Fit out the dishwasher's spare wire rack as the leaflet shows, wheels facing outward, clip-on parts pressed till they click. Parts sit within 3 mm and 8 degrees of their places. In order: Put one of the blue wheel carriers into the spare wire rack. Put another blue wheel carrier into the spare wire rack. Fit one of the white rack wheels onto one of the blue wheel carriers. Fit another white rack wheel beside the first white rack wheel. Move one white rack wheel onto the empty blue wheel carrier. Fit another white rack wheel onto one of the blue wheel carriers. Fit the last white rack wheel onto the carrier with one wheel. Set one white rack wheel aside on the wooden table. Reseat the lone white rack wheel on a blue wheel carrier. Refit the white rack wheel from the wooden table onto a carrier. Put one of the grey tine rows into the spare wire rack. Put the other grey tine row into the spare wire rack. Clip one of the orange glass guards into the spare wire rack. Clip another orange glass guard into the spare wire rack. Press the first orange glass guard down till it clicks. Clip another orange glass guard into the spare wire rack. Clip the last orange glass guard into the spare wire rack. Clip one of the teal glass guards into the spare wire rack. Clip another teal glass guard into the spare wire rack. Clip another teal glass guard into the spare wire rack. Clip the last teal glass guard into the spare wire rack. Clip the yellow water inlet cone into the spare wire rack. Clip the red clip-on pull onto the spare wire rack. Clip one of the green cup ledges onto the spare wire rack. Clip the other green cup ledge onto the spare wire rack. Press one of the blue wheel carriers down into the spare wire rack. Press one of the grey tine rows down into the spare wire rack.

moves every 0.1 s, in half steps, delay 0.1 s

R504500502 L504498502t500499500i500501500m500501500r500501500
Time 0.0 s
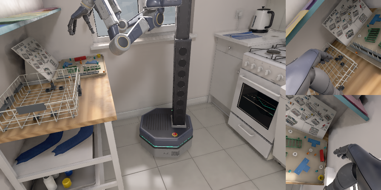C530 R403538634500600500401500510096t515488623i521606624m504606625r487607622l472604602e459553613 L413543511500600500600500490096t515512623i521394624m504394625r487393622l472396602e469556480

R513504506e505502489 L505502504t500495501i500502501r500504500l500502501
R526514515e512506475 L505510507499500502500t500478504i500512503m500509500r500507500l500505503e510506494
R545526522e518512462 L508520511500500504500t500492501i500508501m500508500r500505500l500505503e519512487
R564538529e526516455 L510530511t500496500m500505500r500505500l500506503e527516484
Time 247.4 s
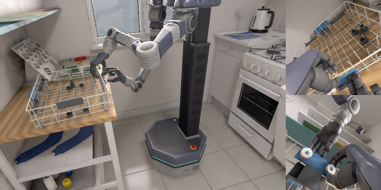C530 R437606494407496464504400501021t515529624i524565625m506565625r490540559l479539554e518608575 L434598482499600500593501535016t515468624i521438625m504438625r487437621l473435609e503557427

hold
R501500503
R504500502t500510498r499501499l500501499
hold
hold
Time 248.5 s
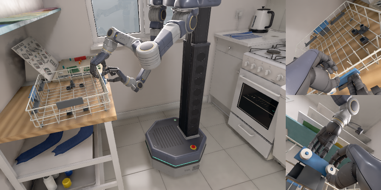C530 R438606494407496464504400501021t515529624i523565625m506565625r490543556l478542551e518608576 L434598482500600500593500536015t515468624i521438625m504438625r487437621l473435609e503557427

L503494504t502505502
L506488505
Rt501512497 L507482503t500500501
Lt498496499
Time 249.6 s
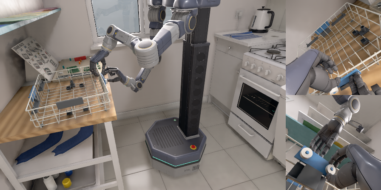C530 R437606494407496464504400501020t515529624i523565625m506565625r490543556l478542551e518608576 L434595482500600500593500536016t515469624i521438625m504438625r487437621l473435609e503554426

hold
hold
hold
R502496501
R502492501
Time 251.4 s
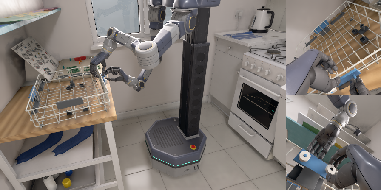C530 R442606495407496464504400501020t515529624i523565625m506565625r490543556l478542551e520609578 L434597482499600500594500535016t515469624i521438625m504438625r487437621l473435609e503556426

R516500508 L502516501
R509500504 L502522501
L501522498
Lt501502501
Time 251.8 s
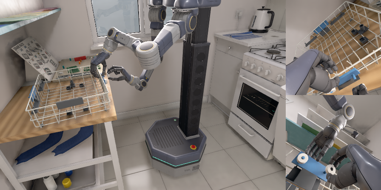C530 R445606496407496464504400501020t515529624i523565625m506565625r490543556l478542551e522609581 L434598482499600500594501535014t514467623i521438625m504438625r487437621l473435609e504557427

hold
Lt501503501
L501522498t501503502
Lt501503502
R498500499 Lt501504502
R496500498
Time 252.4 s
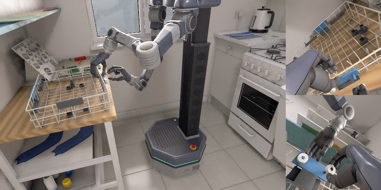C530 R445606496407496464504400501020t515529624i523565625m506565625r490543556l478542551e522609580 L434598482499600500594501535014t514467624i521438625m504438625r487437621l473435609e503557427

Lt502504502
Lt502504502
Lt502505502
hold
L503526499
L502532501
L502534501
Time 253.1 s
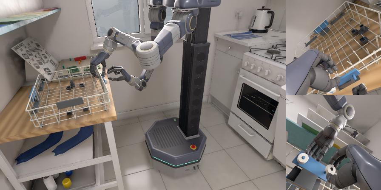C530 R445606496407496464504400501020t515529624i523565625m506565625r490543556l478542551e522609580 L434598482499600500594501535015t515468624i521438625m504438625r487437621l473435609e503557427

hold
Lt503506501
L501534498t503507502
hold
L501536498
L501542498t504507502e506510501
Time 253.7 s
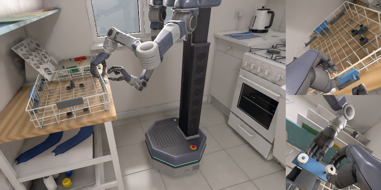C530 R445606496407496464504400501020t515529624i523565625m506565625r490543556l478542551e522609580 L434598482499600501594501535015t514468624i521438625m504438625r487437621l473435609e503557427

L501546498
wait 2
Lt505508503
hold
R490502497i499494499
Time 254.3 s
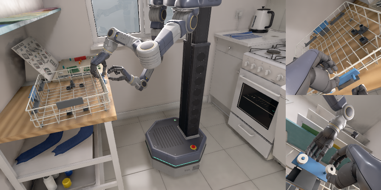C530 R445605496407495464504400501020t515529624i523565625m506565625r490543556l478542551e522608580 L434598482499600501594501535015t514468623i521438625m504438625r487437621l473435609e504556427

R485500495t502513496i499494498
R479500492m500493498 Lt506509503
R477502493 Lt506509504
R477502493
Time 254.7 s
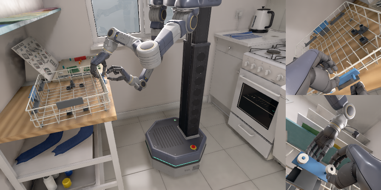C530 R443605495407496464504400501020t515529624i523565625m506565625r490543556l478542551e521608579 L434598482499600501594501535015t514467623i521438625m504438625r487437621l473435609e504556427

R481502493t501510497i499495499m500495498
R485504495 Lt506509503
R487504496
R485504495t500511497i499493498m500493497
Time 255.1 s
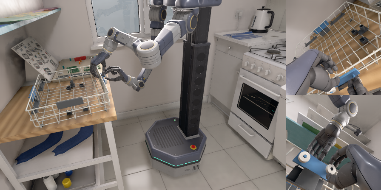C530 R440605494407495464505400501020t515530624i523566625m506565625r490543556l478542551e519608577 L434598482499600501594501535014t515467624i521438625m504438625r487437621l473435609e503556427

R485504495t501512497 Lt506510502
Rm500493498 Lt506511502
R486504498 Lt506512502
hold
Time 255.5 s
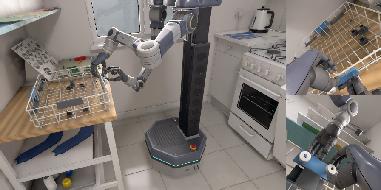C530 R440605494407495464505400501020t515530624i523565625m506565625r490543556l478542551e519608576 L434598482499600500594501535013t515466624i521438625m504438625r487437621l473435609e504556426

hold
Lt506512503
Lt506513503
R484504497
R482504496 Lt507513504
R480504495
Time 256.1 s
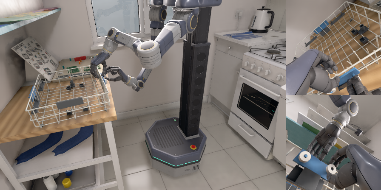C530 R440605494407495464505400501020t515530624i523565625m506565625r490543556l478542551e519608577 L434598482498600500594501535014t515467623i521438625m504438625r487437621l473435609e504556426

hold
R481506498
Lt506514503
hold
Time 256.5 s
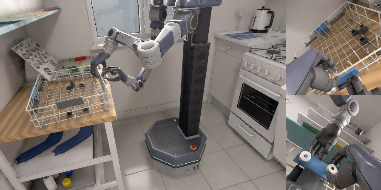C530 R439605494407495464505400501020t515530624i523565625m506565625r490543556l478542551e518608576 L434598482498600500594501535014t516466624i521438625m504438625r487437621l473435609e504556426

Lt506515503
hold
R480504495
R478504496
R478504496
R482504496 Lt506514503
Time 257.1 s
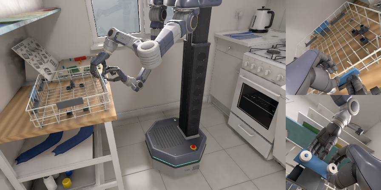C530 R438605493407495464505400501019t515530624i523565625m506564625r490543556l478542551e518608576 L434598482498600501594501535015t515468624i521438625m504438625r487437621l473435609e504556426

R490500497t500507498i500498500m500497499
R489498499 Lt506512503
Rt501506499
Rt499491503i501505502m500506502r500498507l501498506
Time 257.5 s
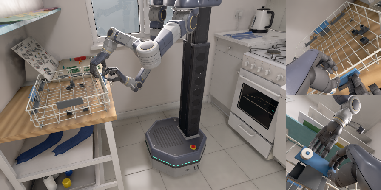C530 R437606493407496464504400501005t516538622i522558623m506557623r490543556l478542551e517608575 L434598482499600501594501535016t515469624i521438625m504438625r487437621l473435609e504556426

Rt499489503
Rt499488503m500505502 Lt506512503
R487502498t499490503r500500502
Rt499490502r500500502l500500502
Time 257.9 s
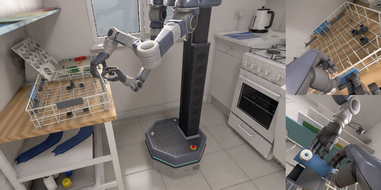C530 R437605493407495464505400501014t515534623i523563625m506563625r490541563l479540557e517608575 L434598482499600501594501535015t515468624i521438625m504438625r487437621l473435609e504556426

Rt499490502r500500502 Lt505513503
Rr500500502
Rr500500502l500499501
Rt500491502
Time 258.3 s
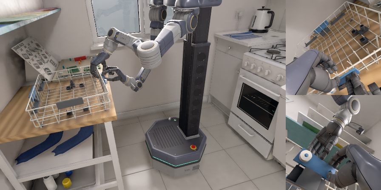C530 R438605493407495464505400501016t515532624i523563625m506563625r490541565l479540559e517608575 L434598482498600501594501535015t515468624i521438625m504438625r487437621l473435609e504556426

Rt500490502
hold
hold
Lt504513503
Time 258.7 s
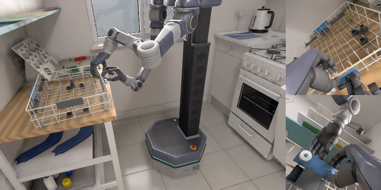C530 R438605493407495464505400501017t515531624i523563625m506563625r490540566l479539559e518608575 L434598482498600501594501535015t515468624i521438625m504438625r487437621l473435609e504556426

hold
hold
hold
Lt504513503
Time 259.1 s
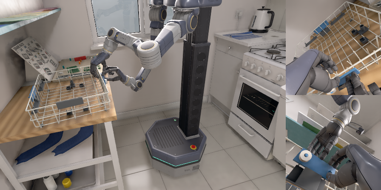C530 R438605493407495464504400501017t515530624i523563625m506563625r490540566l479539559e518608575 L434598482498600501594501535015t515467624i521438625m504438625r487437621l473435609e504556426

hold
Rt499490502 Lt503513503
hold
hold
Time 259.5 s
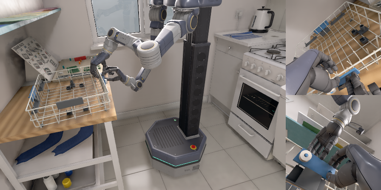C530 R438605493407495464504400501017t515530624i523563625m506563625r490540566l479539559e518608575 L434598482498600501594501535015t515467624i521438625m504438625r487437621l473435609e504556426

R495508502t499486501i500504500m500505500 L500534500
R505508504m500504500 L500522500
R514504507t500485499i500510500m500510500 L498510499
R525500512t501498499 L502500501
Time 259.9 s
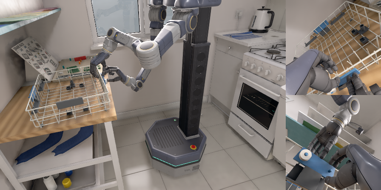C530 R438605494407496464504400501032t514519626i523566625m506566625r490540566l479539559e518608576 L434598482499600500593500536016t515469624i521438625m504438625r487437621l473435609e503556427

R532500513t501503499 L505488503t502508502
R532500511 L507476503
R522500509 L505466503t499495499e495480497
L504468502t498491498e492478498
